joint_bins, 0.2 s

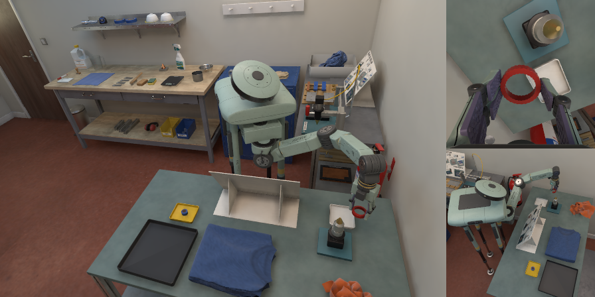R joints -67 117 82 70 67 106 -134, 727 263 1037, 0 0 -100, -82 -58 -1, 54. Torso joints 584. Base. Camera 1422 -311 1977, -80 6 -59, 15 98 -11

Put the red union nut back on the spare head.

135 134 125 136 120 129 110 87 128 128 128 128
